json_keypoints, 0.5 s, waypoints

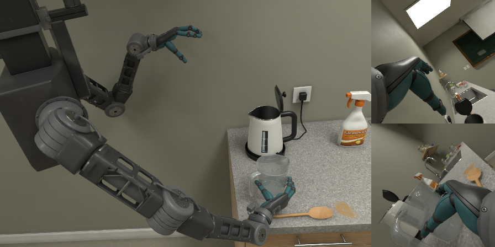R 647 -273 78, 41 91 4, 91 -41 4, 96, tips 15 -10 123, 21 110 122, 4 110 124, -13 107 122. L 532 107 523, 71 -41 -57, -49 29 -82, 96, tips 15 12 123, 21 -106 124, 4 -106 125, -13 -107 122. Base. Camera 151 -905 890, 25 80 -55, 92 -37 -13
{"right": {"points": [598.1, -382.4, 72.7, 594.2, -249.2, 75.3, 699.9, -296.7, 79.7], "thumb": [14.6, -10.3, 123.5], "index": [20.9, 110.4, 121.5], "middle": [3.9, 109.6, 123.7], "ring": [-12.7, 107.1, 121.7]}, "left": {"points": [446.7, 156.2, 591.2, 503.5, 123.6, 475.0, 560.7, 90.4, 570.3], "thumb": [15.1, 12.0, 123.1], "index": [21.1, -105.7, 124.2], "middle": [4.0, -106.2, 125.3], "ring": [-12.5, -106.9, 121.5]}, "base": [0.0, 0.0, 0.000]}

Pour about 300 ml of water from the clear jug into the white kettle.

{"right": {"points": [600.7, -412.8, 78.2, 596.9, -279.6, 80.8, 702.6, -327.2, 85.0], "thumb": [16.2, -23.1, 117.2], "index": [20.9, 114.9, 119.1], "middle": [3.9, 115.5, 120.1], "ring": [-12.7, 115.2, 117.2]}, "left": {"points": [446.8, 156.1, 591.3, 503.6, 123.6, 475.2, 560.8, 90.3, 570.4]}, "base": [-0.1, 0.1, 0.000]}
